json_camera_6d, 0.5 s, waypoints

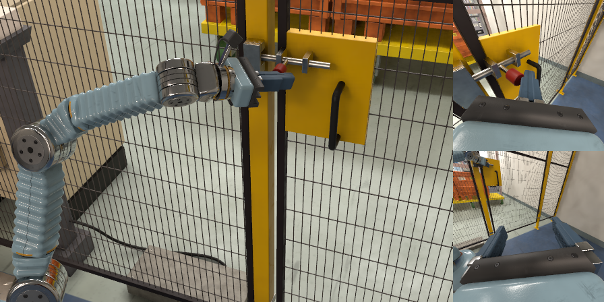R -357 408 574, 87 -26 41, 47 25 -85, 94. L 117 -137 1066, 92 -7 39, 32 69 -64, 0. Camera 1621, -5 -81 -58
{"right": {"position": [-0.357, 0.408, 0.574], "rotation": [-0.116, -0.934, -0.338, 0.473, 0.247, -0.846], "gripper": 0.094}, "left": {"position": [0.117, -0.137, 1.066], "rotation": [0.226, -0.717, -0.660, 0.321, 0.694, -0.644], "gripper": 0.000}}

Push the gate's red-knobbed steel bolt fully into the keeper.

{"right": {"position": [-0.359, 0.406, 0.575], "rotation": [-0.118, -0.934, -0.336, 0.473, 0.245, -0.847], "gripper": 0.094}, "left": {"position": [0.094, -0.126, 1.050], "rotation": [0.289, -0.751, -0.594, 0.345, 0.660, -0.667], "gripper": 0.000}}
